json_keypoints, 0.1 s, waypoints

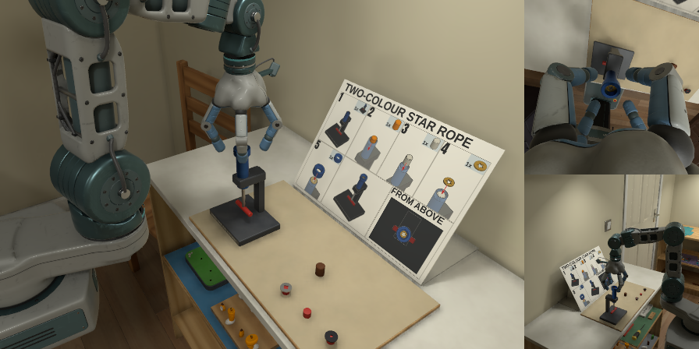R 517 53 998, 0 0 -100, -48 -88 0, 70, tips 0 -44 157, 44 0 157, 0 45 157, -45 0 157. Camera 152 -636 1440, 43 71 -55, 86 -51 0
{"arm": {"points": [516.9, 53.1, 1118.5, 538.8, 92.0, 998.4, 495.4, 13.3, 998.6], "thumb": [0.0, -44.2, 157.0], "index": [44.3, 0.0, 157.0], "middle": [0.0, 44.6, 157.2], "ring": [-45.0, 0.0, 157.5]}}

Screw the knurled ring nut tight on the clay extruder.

{"arm": {"points": [513.0, 53.1, 1133.6, 535.0, 92.5, 1013.5, 491.4, 12.8, 1013.8], "thumb": [0.0, -44.6, 156.8], "index": [44.5, 0.0, 156.8], "middle": [0.0, 45.1, 157.2], "ring": [-44.8, 0.0, 157.6]}}
